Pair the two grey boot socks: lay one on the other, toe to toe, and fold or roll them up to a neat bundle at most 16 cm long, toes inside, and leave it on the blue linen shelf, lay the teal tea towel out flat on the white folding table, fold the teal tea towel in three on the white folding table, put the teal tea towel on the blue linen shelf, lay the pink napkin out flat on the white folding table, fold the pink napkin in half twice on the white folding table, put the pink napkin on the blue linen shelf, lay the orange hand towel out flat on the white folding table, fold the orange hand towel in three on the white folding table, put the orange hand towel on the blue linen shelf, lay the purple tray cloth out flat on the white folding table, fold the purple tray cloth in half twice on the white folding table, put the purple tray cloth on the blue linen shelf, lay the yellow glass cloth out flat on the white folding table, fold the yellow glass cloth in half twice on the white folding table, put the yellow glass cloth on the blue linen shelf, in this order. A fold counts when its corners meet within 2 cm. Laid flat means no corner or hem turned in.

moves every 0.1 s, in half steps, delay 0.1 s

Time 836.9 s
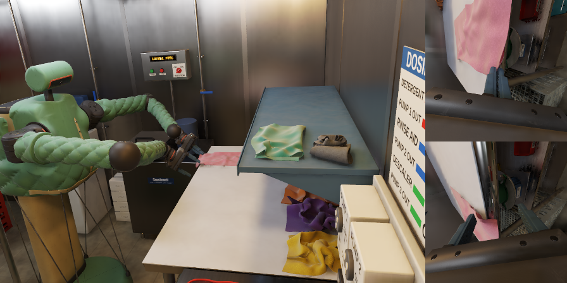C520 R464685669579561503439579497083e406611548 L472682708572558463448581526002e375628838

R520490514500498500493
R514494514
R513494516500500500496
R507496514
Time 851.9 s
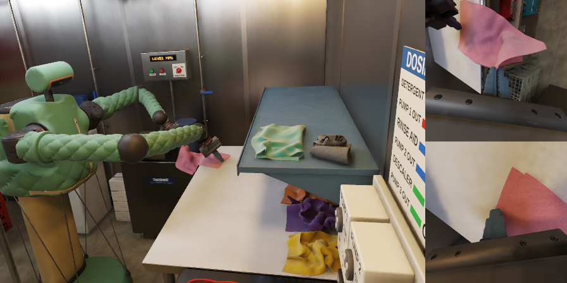C520 R500680677553584511418554484000e410609562 L448671716562572469435569532002e361612845

L505552494500500494500
L510556495500500494500
L517558496497500495500
L522560493497500495500
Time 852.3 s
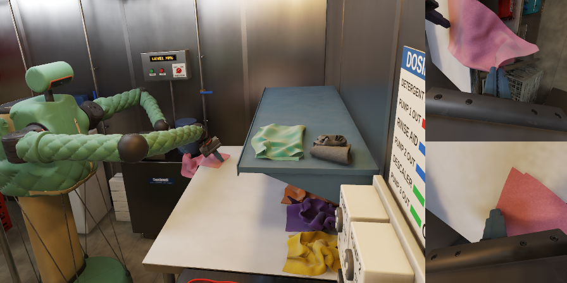C520 R500680677553584511418554484000e410609562 L450683715564570468438572531002e364616844

L523558491498500496500
L519546490498500496500
L514534493498500496514e522524487
L504522495500500497509
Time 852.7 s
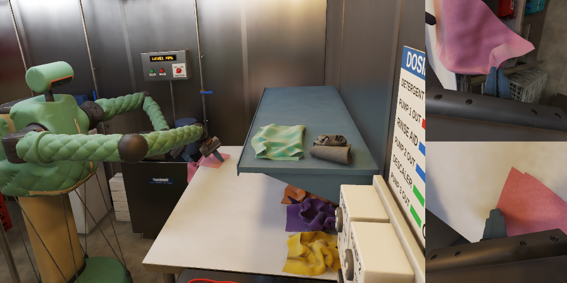C520 R500680677553584511418554484000e410609562 L455696713566567466440574530002e368623842

L497510497500500500521
L492506501
L492502501500500500528
L489496501
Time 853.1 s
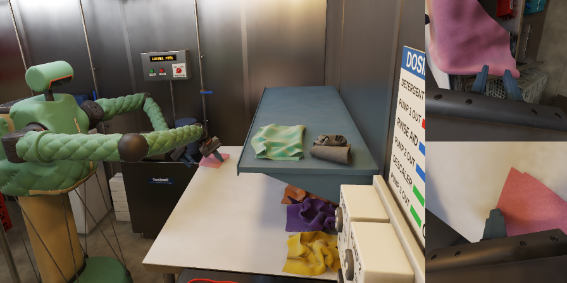C520 R500680677553584511418554484000e410609562 L455699713566567466440575530041e369624841

L486488498500500500516
L483482499
L481478497501500498513
L483476496
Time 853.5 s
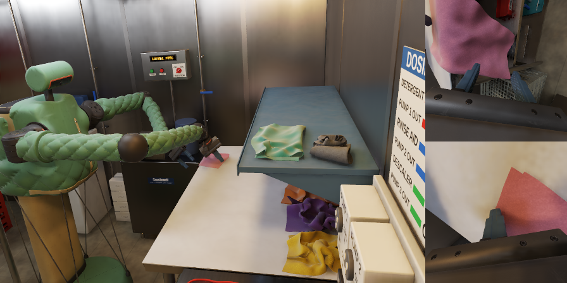C520 R500680677553584511418554484000e410609562 L452696713567567466440575530072e368623842

L485476495500500500505
L488482498
L490486497
hold
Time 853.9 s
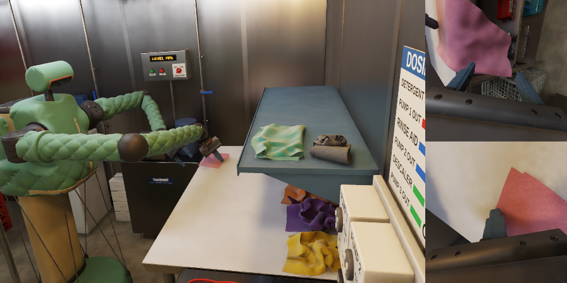C520 R500680677553584511418554484000e410609562 L449693713567567466441575530080e367621843

hold
hold
hold
L497496500
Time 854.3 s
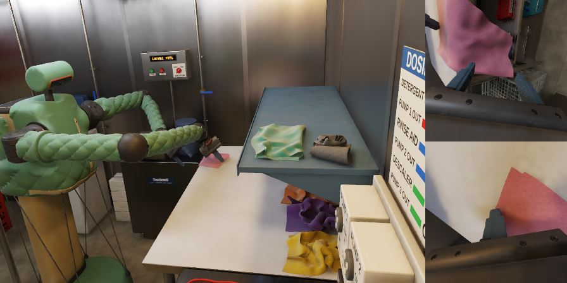C520 R500680677553584511418554484000e410609562 L449692712567567466441575530080e367621843

hold
hold
hold
hold
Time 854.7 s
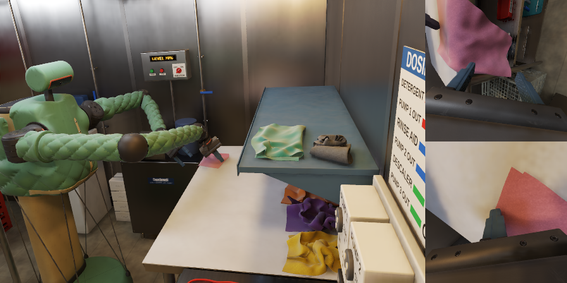C520 R500680677553584511418554484000e410609562 L449692712567567466441575530080e367621843

hold
R498502499
hold
R498500499
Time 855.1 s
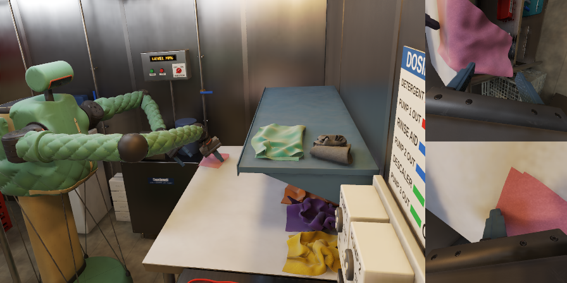C520 R500680677553584511418555484000e411609562 L449692712567567466441575530080e367621843

R503500497
R505500497
R508500497
R510502495
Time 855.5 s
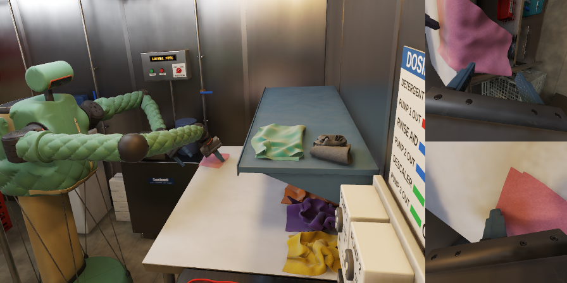C520 R501680677553584511418554484000e411609562 L449692712567567466441575530080e367621843

R512500495
R515500495
R516502493
R516502493
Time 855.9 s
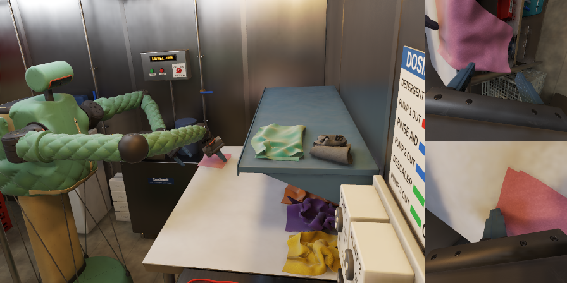C520 R504680676553584511418554484000e411610563 L449692712567567466441575530080e367621843

R519500493
R522502493
R523502491
R523500491
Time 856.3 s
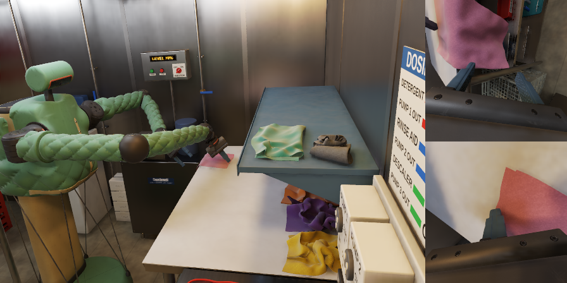C520 R509680675553584511418554484000e411610564 L449692712567567466441575530080e367621843

R526500491
R526502491
R526500491
R526500491
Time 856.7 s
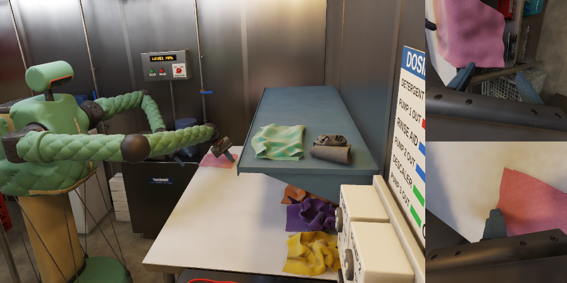C520 R515680673553584511418554484000e412611566 L449692712567567466441575530080e367621843

R528500489
R528500489
R526500491
R528500492
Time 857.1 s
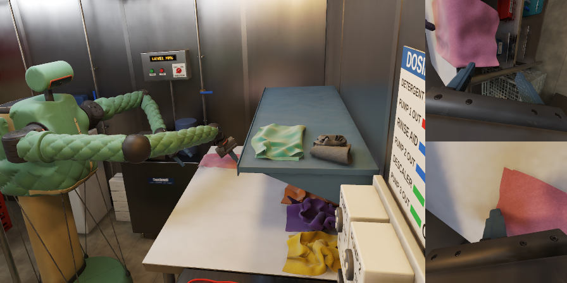C520 R521680672553584511418554484000e412612568 L449692712567567466441575530080e367621843

R526500491
R525500490
R523500491
R523500491
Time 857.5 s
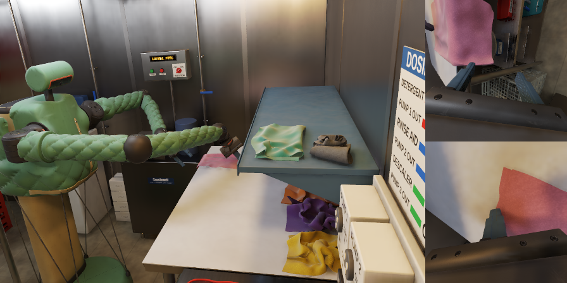C520 R527680670553584511418554484000e413613571 L449692712567567466441575530080e367621843

R522500493
R521500494
R519500493
R518500491
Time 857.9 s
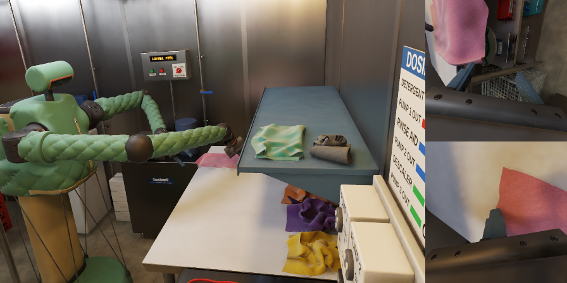C520 R532680669553584511418554484000e414614573 L449692712567567466441575530080e367621843

R515500492
R512500495
R511500496
R508500497
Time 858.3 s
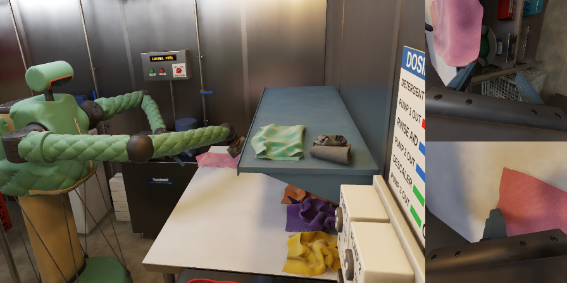C520 R536680668553584511418554484000e414615575 L449692712567567466441575530080e367621843

R505500497
R504500495
hold
hold
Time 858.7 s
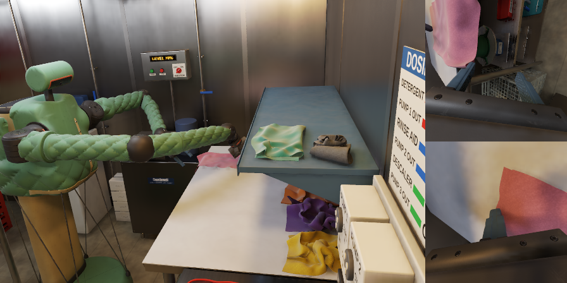C520 R537680668553584511418554484000e414616577 L449692713567567466441575530080e367621843

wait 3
R500500500
R503500500
R506500500
R510500501
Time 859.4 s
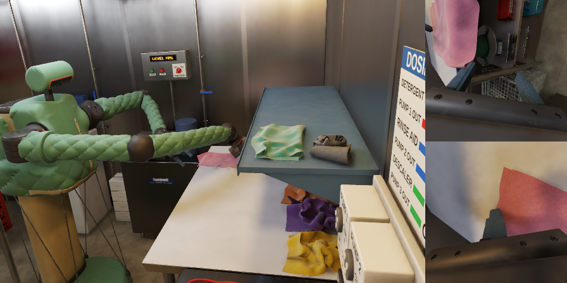C520 R538680668553584511418554484000e414616577 L449692712567567466441575530080e367621843

R514500502
R516500503
R515500505
R515500505
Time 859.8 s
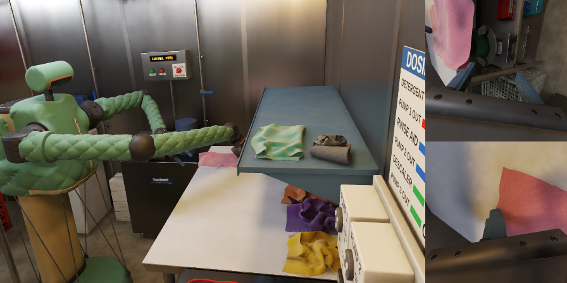C520 R541680668553584511418554484000e415617581 L449692712567567466441575530080e367621843

R512500502
R506500502
R503500500
hold
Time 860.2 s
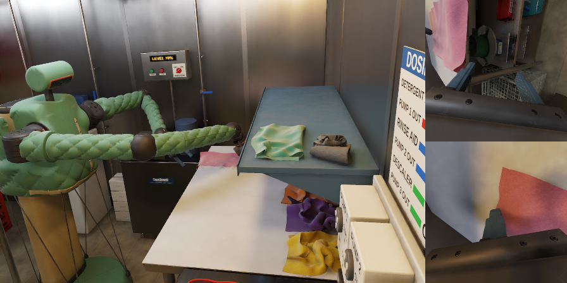C520 R544680669553584511418554484000e415617584 L449692712567567466441575530080e367621843

hold
hold
R493482499 L500496500
R490464499 L503496500500500500504
R488452498 L504496501
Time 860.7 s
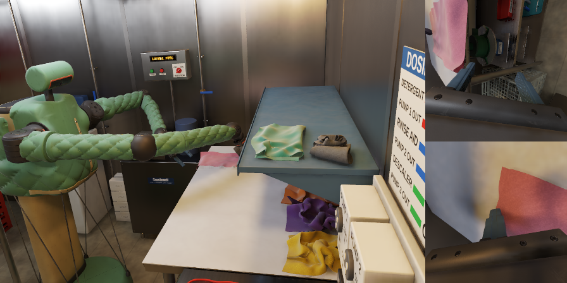C520 R544680669553584511418554484000e415617584 L449692713567567466440575530080e367621843

R486450498 L504496501500500497500
R475456495 L504496501
R465466491498502499514 L503496500
R454472489500502497507 L503496500
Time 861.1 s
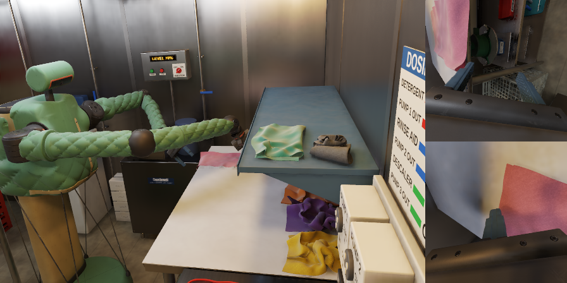C520 R541670669553584511418554484000e415611580 L451692713567566466441575530084e367621843

R441476492501502496509 L503496500498500499503
R428476489501504496500 L503496500
R421476493501504496500 L503496500
R413480494501504496506 L503496500500500497497
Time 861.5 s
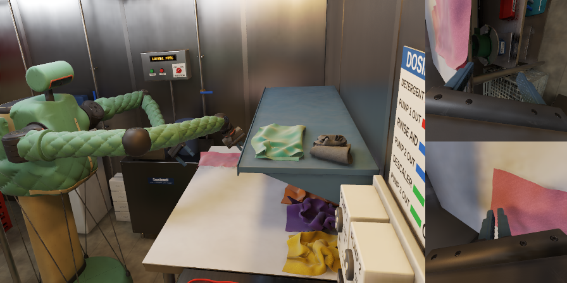C520 R529665667556582510419557486008e412605568 L452692713567565466442576529087e367620843

R407484495502504494511 L504498501
R403482494501504493500 L504498501
R402482495501504493506 L504496501
R402484498501504493500 L506496502
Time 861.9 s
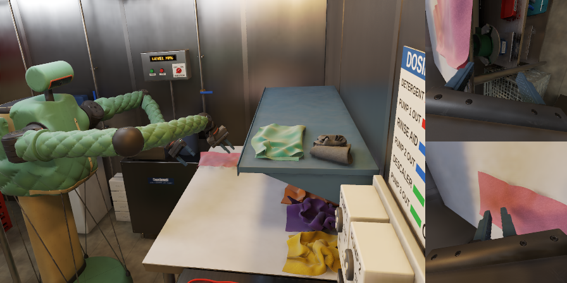C520 R510662666561579509422561489019e408600556 L453692714568564465442576529084e367621843

R403488499501506493506 L506496502498500499500
R408494500501506493500 L506496502
R415498501501506493506 L505498504500500497505
R415502504501506493500e497500492 L506498502
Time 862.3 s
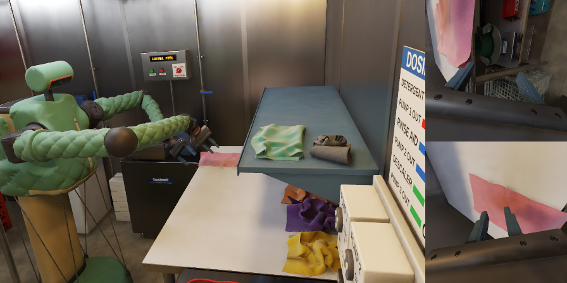C520 R490659666566575507425566492031e404597547 L455691714568564465443577528084e366620843

R414508505499506492508 L507496501500500497503
R414518503499506492500 L510496501
R412528501501506490508 L512498502
R422532502501506490500 L510498501498500499500
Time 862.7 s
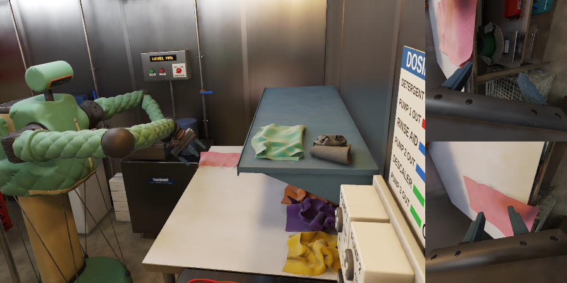C520 R471662667571571504430571495045e403598544 L457691715570563465444578528087e367620843

R430536506499506489506e510526516 L509496502
R438540508499508489500 L506496502500500497500
R447546507499508489505 L506496502
R462548510501508490500 L506496500500500497505
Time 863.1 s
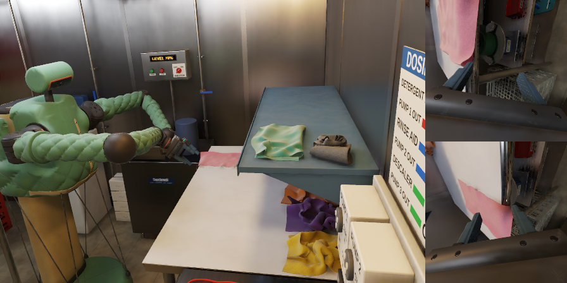C520 R456670668577564501436577499059e404603546 L459692716570562464445579528087e367621843

R472556511501508490504 L504496498498500499503
R480568512499508492500 L503496500
R484576513499508492500 L502496501
R490578515499506492500e515556544 L502496501
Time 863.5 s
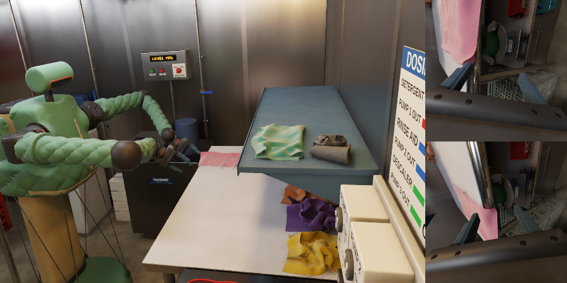C520 R450683670581559496441581503068e407614552 L461691716571561464446579527090e367621843

R496574517499504492500
R508562515
R518554513500500497505
R523538507
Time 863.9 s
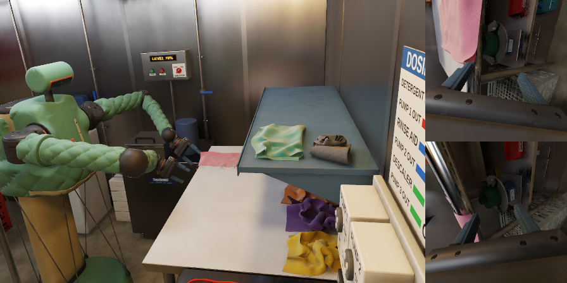C520 R450700674584554493446584504068e410625560 L461691716571561464446579527090e367621843

R520530504
R512514502501500498497
hold
hold
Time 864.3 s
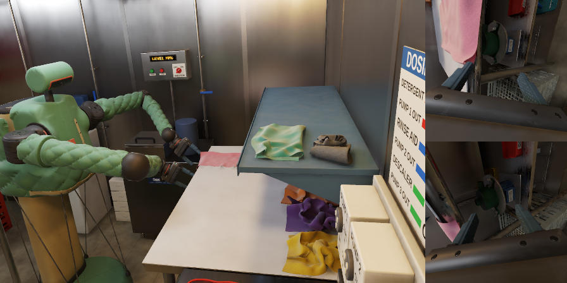C520 R454707675584553493447585504071e410629563 L461691716571561464446579527090e367621843

hold
hold
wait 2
L505494494500500497500
L514490486500500494500
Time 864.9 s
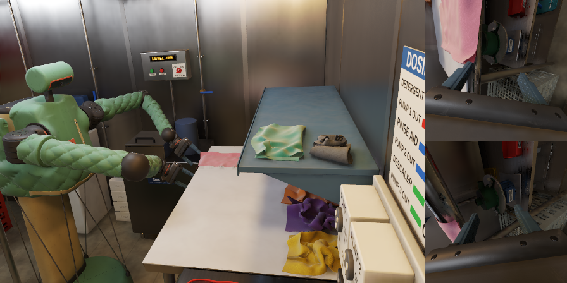C520 R454707675584553493447585504070e410630563 L462691716571561464446579527090e367621843

L524484478497502492500e524518487
L529478472495504490500
L532476469495504490500
L533478473497504492497
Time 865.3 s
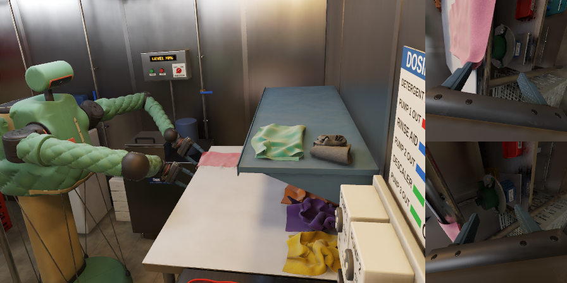C520 R454707675584553493447585504070e410629563 L468688711574555461451583526090e371624841

L529478478495506490500
L526478482495506490490
R497496500 L520480486495504490500
L514478486495504493493
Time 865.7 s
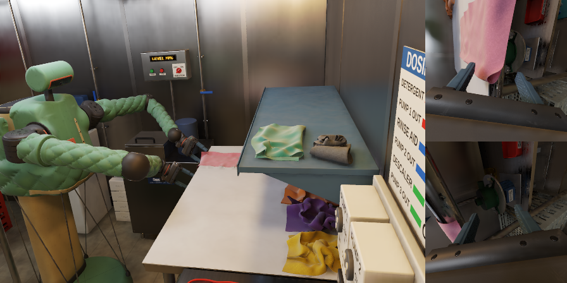C520 R454707675584553493447585504070e410629563 L474684707575549456458587525080e374628839

L504478493
L498474499500500497491
L495474503
L493474502500500500491
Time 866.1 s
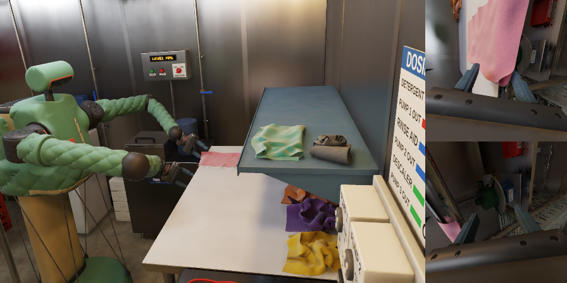C520 R454707675584553493447585504070e410629563 L476680706576546455460589524064e375628838

L492478501
L493486499500500500488
L494492500
L493498502500500500486
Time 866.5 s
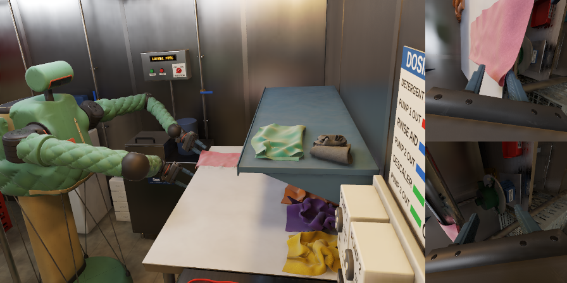C520 R454707675584553493447585504070e410629563 L475677706576547455460588524043e374626839

L492502503
L492506503500500500486
L492508503
L493510502500500500493
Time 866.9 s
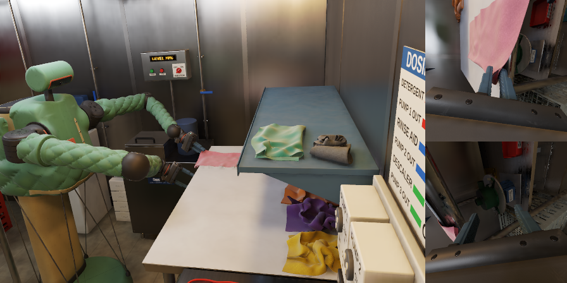C520 R454707675584553493447585504070e410629563 L474678707576547455460588524015e373625840

L493510502
L493508502501500498495
L493504502
L494502500500500500500
